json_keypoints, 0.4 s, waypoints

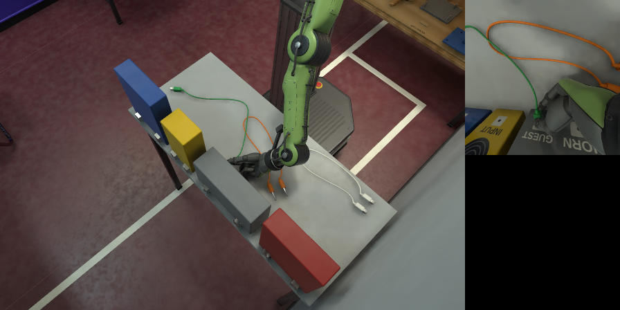R 160 -676 45, -71 -70 -13, 4 14 -99, 2, tips 18 33 124, 22 56 126, 6 45 63, -10 43 56. Camera 510 -955 1029, -34 27 -90, 68 74 -3
{"arm": {"points": [244.4, -592.1, 61.0, 159.3, -677.3, 56.2, 160.3, -674.2, 34.2], "thumb": [17.6, 33.3, 123.6], "index": [22.1, 56.3, 125.9], "middle": [6.3, 45.0, 62.5], "ring": [-10.2, 43.1, 55.6]}}

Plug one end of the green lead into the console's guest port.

{"arm": {"points": [244.3, -593.8, 60.2, 159.2, -678.8, 54.2, 160.1, -676.0, 34.5], "thumb": [18.1, 61.9, 111.1], "index": [21.3, 28.7, 111.3], "ring": [-10.1, 42.3, 56.4]}}
